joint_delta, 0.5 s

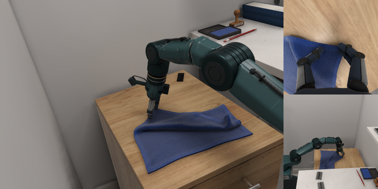R joints -13 -2 56 45 7 64 50, 674 180 24, 20 16 -97, 79 -62 6, 35, tips 0 -25 122, 10 24 123, -10 25 123. Torso joints 339. Camera -17 433 524, 82 -27 -50, -39 -91 -15

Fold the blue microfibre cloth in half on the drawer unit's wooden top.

R501499509515502477496505t500497501i500503500m500502500
